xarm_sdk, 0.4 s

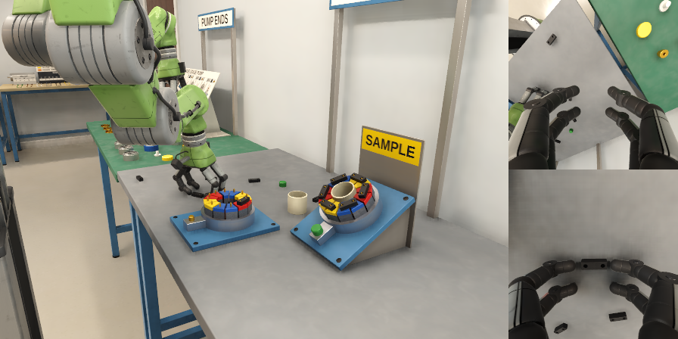R 359 207 880, 12 7 -99, -53 85 -1, 44, tips 18 -30 130, 18 30 130, -18 31 131, -18 -31 131. L 386 460 1080, 11 -9 -99, 64 77 0, 40, tips 19 28 146, 18 -28 146, -18 -27 146, -18 28 147. Base. Camera 13 -710 1263, 46 83 -31, 87 -49 -1
right.set_servo_cartesian([358.7, 207.1, 880.1, -179.7, 7.7, -147.8])
right.set_gripper_position(295)
right.move_thumb(18.4, -30.0, 130.4)
right.move_index(18.4, 29.8, 129.7)
right.move_middle(-18.4, 30.7, 130.9)
right.move_ring(-18.4, -30.7, 130.9)
left.set_servo_cartesian([385.6, 459.7, 1079.9, 179.9, 8.0, 140.0])
left.set_gripper_position(273)
left.move_thumb(18.6, 28.3, 146.3)
left.move_index(18.4, -28.2, 146.3)
left.move_middle(-18.4, -27.3, 146.3)
left.move_ring(-18.4, 27.8, 146.8)
base.move(0.0, 0.0, 0.0)

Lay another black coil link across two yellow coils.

right.set_servo_cartesian([358.6, 206.7, 878.1, -179.7, 7.8, -147.7])
right.set_gripper_position(210)
right.move_thumb(18.4, -21.0, 130.3)
right.move_index(18.4, 21.8, 130.6)
right.move_middle(-18.4, 21.7, 130.9)
right.move_ring(-18.4, -21.7, 130.9)
left.set_servo_cartesian([385.7, 459.8, 1079.8, 179.9, 7.9, 140.0])
left.move_thumb(18.6, 28.0, 146.3)
left.move_index(18.4, -28.3, 146.2)
left.move_middle(-18.4, -26.8, 145.8)
left.move_ring(-18.4, 27.7, 146.9)
